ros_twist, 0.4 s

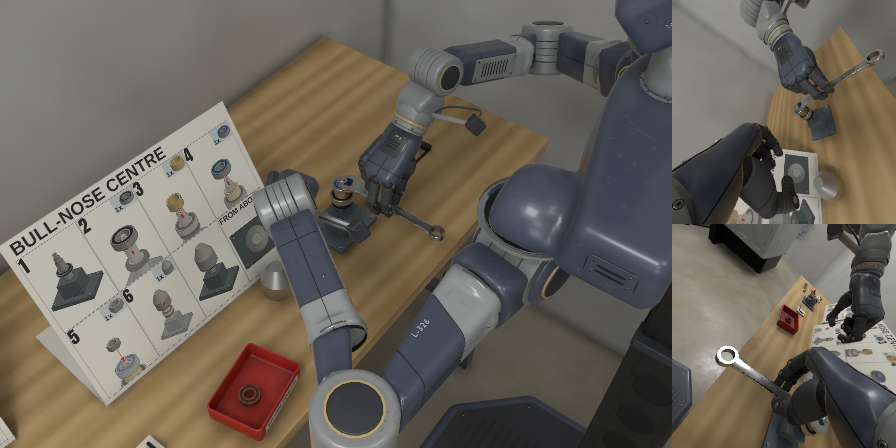R 376 51 125, 2 3 -100, 3 100 3, 13, tips 16 31 124, 24 59 125, 6 59 125, -10 42 56, -22 42 51. L 443 224 183, 28 1 -96, -40 91 -11, 18, tips 17 -24 106, 17 -70 108, 6 -44 75, -10 -40 66, -21 -39 59. Base. Camera -100 815 1077, 41 -53 -75, -79 -61 0

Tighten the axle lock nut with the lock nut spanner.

right_twist: {linear: {x: 0.015, y: 0.004, z: 0.000}, angular: {x: -0.01, y: -0.02, z: -0.02}}
right_gripper: {position: 0.000}
right_thumb: {thumb_x: 0.000, thumb_y: 0.000, thumb_z: 0.000}
right_index: {index_x: 0.000, index_y: 0.000, index_z: 0.000}
right_middle: {middle_x: 0.000, middle_y: 0.000, middle_z: 0.000}
right_ring: {ring_x: 0.000, ring_y: 0.000, ring_z: 0.000}
right_little: {little_x: 0.000, little_y: 0.000, little_z: 0.000}
left_twist: {linear: {x: 0.000, y: 0.001, z: 0.000}, angular: {x: 0.00, y: 0.00, z: 0.00}}
left_gripper: {position: 0.017}
left_thumb: {thumb_x: 0.000, thumb_y: 0.000, thumb_z: 0.000}
left_index: {index_x: 0.000, index_y: 0.000, index_z: 0.000}
left_middle: {middle_x: 0.000, middle_y: 0.000, middle_z: 0.000}
left_ring: {ring_x: 0.000, ring_y: 0.000, ring_z: 0.000}
left_little: {little_x: 0.000, little_y: 0.000, little_z: 0.000}
cmd_vel: {linear: {x: 0.000, y: 0.000}, angular: {z: 0.000}}
